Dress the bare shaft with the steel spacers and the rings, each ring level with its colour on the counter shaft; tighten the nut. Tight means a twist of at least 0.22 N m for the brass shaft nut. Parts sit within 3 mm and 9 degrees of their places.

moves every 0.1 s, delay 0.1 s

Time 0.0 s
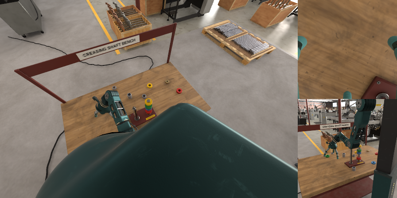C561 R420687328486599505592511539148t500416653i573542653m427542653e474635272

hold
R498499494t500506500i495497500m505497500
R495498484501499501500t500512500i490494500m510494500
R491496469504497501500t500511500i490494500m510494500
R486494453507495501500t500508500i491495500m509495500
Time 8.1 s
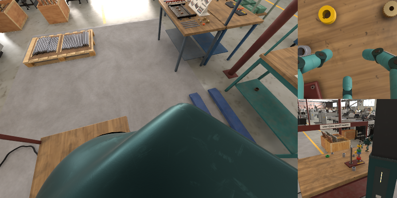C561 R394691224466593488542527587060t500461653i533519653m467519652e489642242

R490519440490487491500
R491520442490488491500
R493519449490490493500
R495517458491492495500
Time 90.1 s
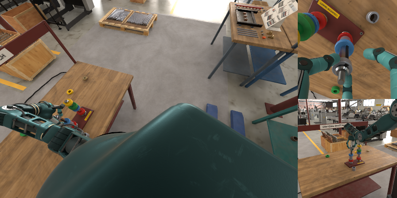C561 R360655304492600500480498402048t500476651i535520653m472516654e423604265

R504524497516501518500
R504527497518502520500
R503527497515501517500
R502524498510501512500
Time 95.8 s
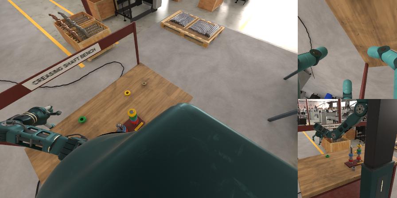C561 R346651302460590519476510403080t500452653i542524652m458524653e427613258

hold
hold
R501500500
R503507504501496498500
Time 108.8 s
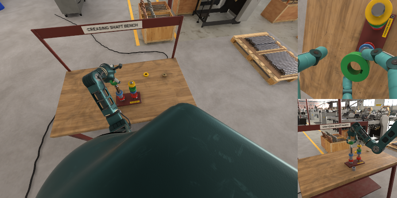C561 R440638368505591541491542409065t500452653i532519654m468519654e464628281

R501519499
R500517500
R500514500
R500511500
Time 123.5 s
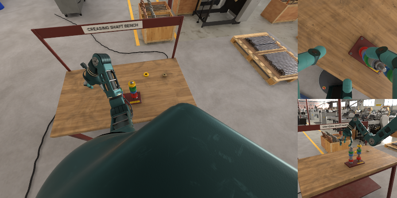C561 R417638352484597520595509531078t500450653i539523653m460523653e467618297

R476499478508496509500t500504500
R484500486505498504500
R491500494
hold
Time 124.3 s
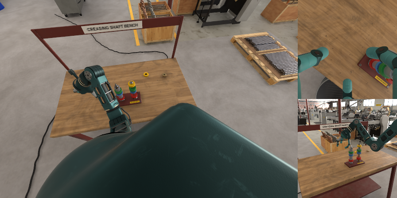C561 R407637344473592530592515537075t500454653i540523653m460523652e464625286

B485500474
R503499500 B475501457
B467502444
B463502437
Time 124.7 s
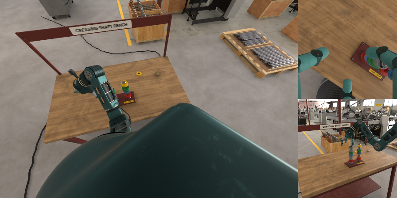C561 R408637344474592530592514537075t500454653i540523653m460523652e463625286

R503498499 B463502438
B468502445
B475501457
R496502500 B485501476
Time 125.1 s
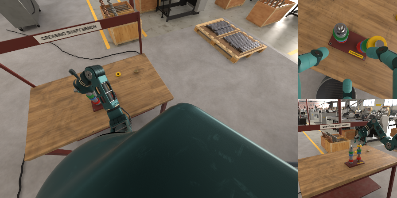C561 R407636344473592530592515537075t500454653i540523653m460523652e461625287

R496502501500500500500 B496500490
R496502501 B506500491
B516500482
B525500468
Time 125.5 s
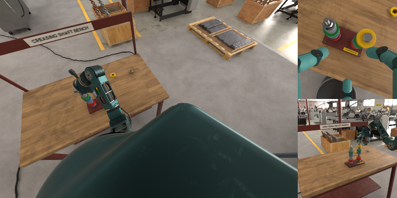C561 R407637344473591530592515537075t500454653i540523653m460523652e464625286

B532499456
R500501503 B539498445
B546497438
B552497433
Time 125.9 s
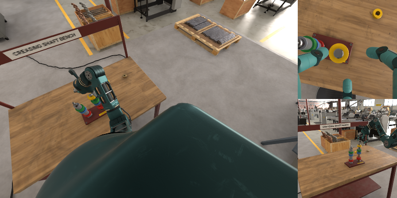C561 R407637344473591530592515537075t500454653i540523653m460523652e465625284

B556496428
B559496423
R501501502 B560496421
B560496421
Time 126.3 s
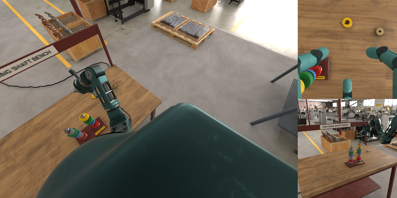C561 R407637344473592530592515537075t500454653i540523653m460523652e466625284

B559496422
B557496426
B552496431
B547497439
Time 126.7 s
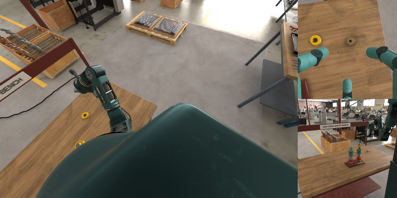C561 R408637344473592530592515537075t500454653i540523653m460523652e466625284

R501499498 B541497448
B534498457
B526498468
B518499479
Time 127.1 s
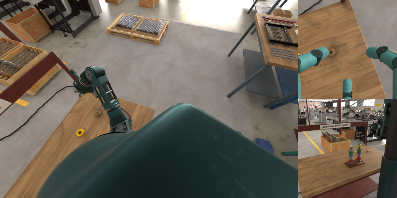C561 R408637344473592530592515537075t500454653i540523653m460523652e466625284

R501498498 B508499490
R500498497
hold
hold
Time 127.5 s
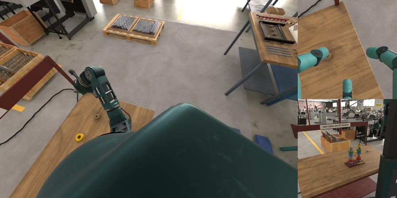C561 R407637344473592530592515537075t500454653i540523653m460523652e465625286

hold
hold
hold
hold
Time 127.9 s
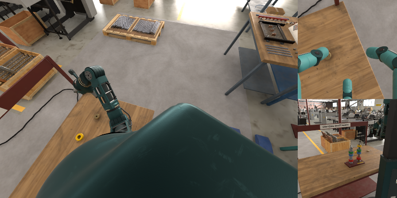C561 R407637344473592530592515537075t500454653i540523653m460523652e465625286

hold
R496505494 B500500500
R491512488499500501500
R484521480499499501500
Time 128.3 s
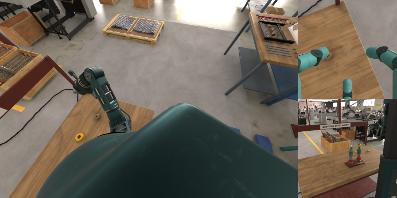C561 R406638342473592530592515537075t500454653i540523653m460523652e464626286

R479529472500499502500
R475534466501498502500
R473537462502498503500
R472538462499497503500
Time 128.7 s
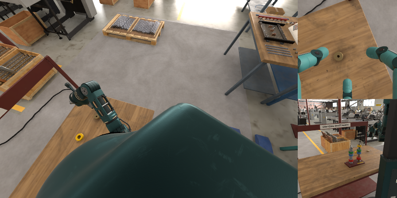C561 R396651330470591529590518539075t500454653i540523653m460523652e465632275

R472539462496497502500
R472539463491496501500
R473539462487495500500
R474537463485495501500
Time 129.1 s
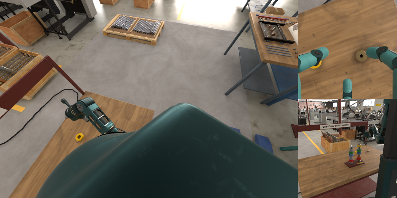C561 R383670311467593516588524542075t500454653i540523653m460523652e465635265

R475538462484496501500
R475538461485496501500
R476538461486496501500
R479534466488496502500
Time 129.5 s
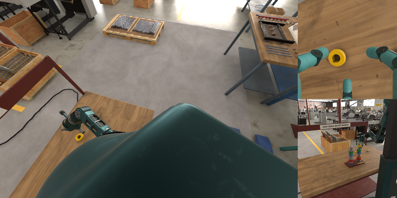C561 R373685295466594496585532541075t500454653i540523653m460523652e461634264

R483529472490497502500
R489520482493498503500
R495512490
R499505496
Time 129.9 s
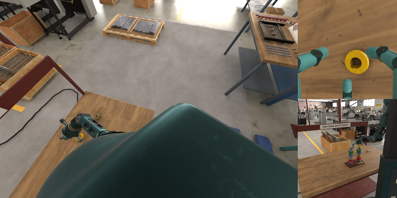C561 R367696285464592483583540539075t500454653i540523653m460523652e455631265

R500501498499500501500
R500500500
R500500501500500500500
hold
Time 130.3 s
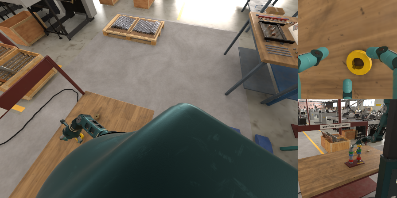C561 R367697284463591482582541539075t500454653i540523653m460523652e454631266

R500503500500499500500
R500506500500498500500
R499509500500497500500
R499510501500496500500
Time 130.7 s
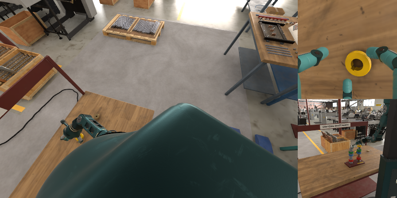C561 R367699284464591482582541541075t500454653i540523653m460523652e454630266

R500509501
R500506500
hold
hold
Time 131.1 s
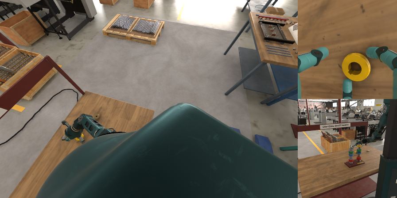C561 R367702284464591480580541543075t500454653i540523653m460523652e451628269

R500500500
hold
hold
Ri491495500m509495500
hold
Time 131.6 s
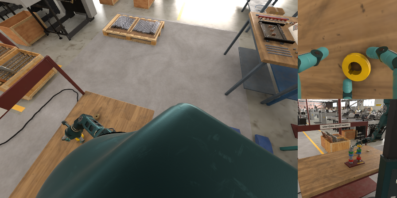C561 R367702284464591480580541543075t500454653i540523653m460523652e450628269

Ri491495500m509495500
Ri493496500m507496500
Ri491495499m509495500
Ri490494498m510494499
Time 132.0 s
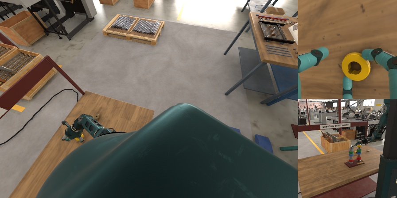C561 R367702284464591481580541543063t500454653i532519653m468519653e450628269

Ri488493497m511493498
Ri487493496m513493496
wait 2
R500496500
R500492499501500500500
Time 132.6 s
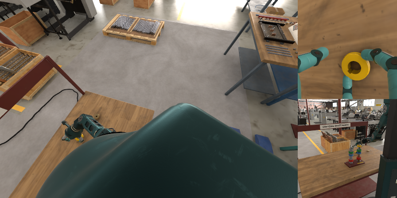C561 R367702284464591480580541543062t500454653i532518654m469518654e450628269

R500487495502497499500
R501483490502494497500
R502481487503494497500
R503483485504495498500
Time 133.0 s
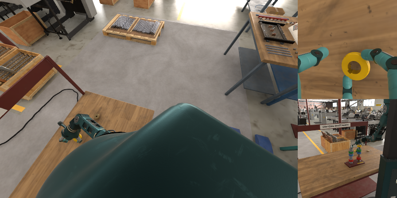C561 R367696281468593481579537549062t500454653i532518654m469518654e452630266

R503487487504496499500
R502491491503497499500
hold
R500499499
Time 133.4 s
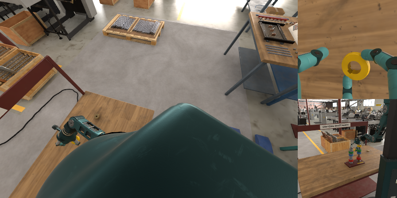C561 R368691277470594485577533555062t500454653i532518654m469518654e455632262

hold
hold
R501495495501498500500
R503490489503496499500
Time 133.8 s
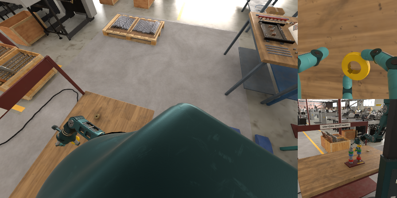C561 R368691276470594485577533555062t500454653i532518654m469518654e455632262

R505482480506494499500
R507474472507492499500
R511466463509489498500
R513462457510488498500
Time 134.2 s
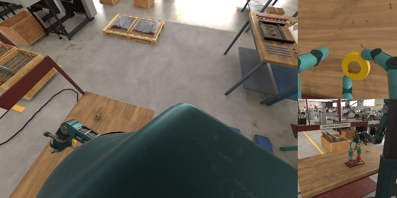C561 R372680264474596492569525568062t500454653i532518654m469518654e459636255

R515460455509486499500
R518461454506485499500
R520462455503484498500
R522462456500483498500
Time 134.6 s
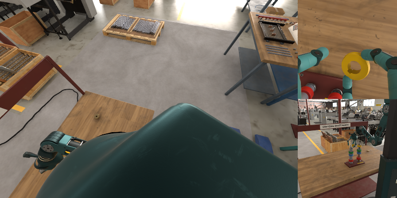C561 R378665248475597497556516581062t500454653i532518654m469518654e462637250

R525463457494482498500
R529466458489482497500
R533469460486481496500
R536471462484481495500
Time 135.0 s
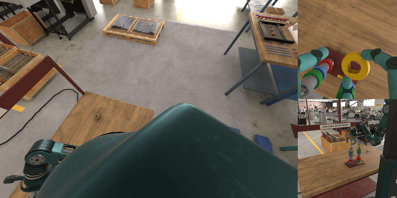C561 R390649229481597483534523591062t500454653i532518654m469518654e460637247

R538476467485484495500
R536481472488487496500
R528487479492490497500
R518492486496493498500
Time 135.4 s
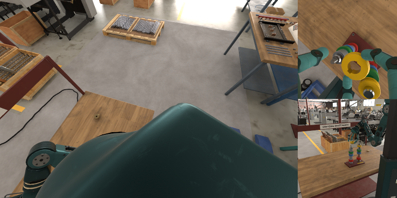C561 R406640215491592463515538591062t500454653i532518654m469518654e462638246

R509497493
R503499498499499499500
hold
hold
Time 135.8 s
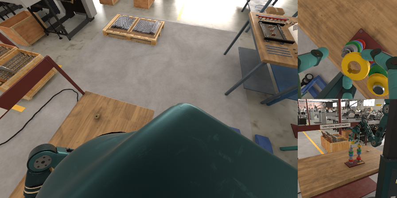C561 R410639213495592460512540591062t500454653i532518654m469518654e463638245

R500500493
R501501484499500499500
R502504479
R502507479500499499500
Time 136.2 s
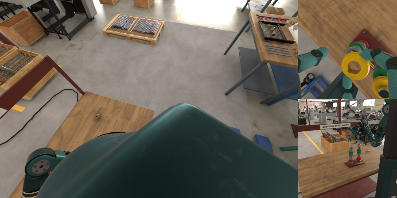C561 R410639208496591459512541590062t500454653i532518654m469518654e463638244

R502512487500499499500
R501517495
R500516500
R500512501
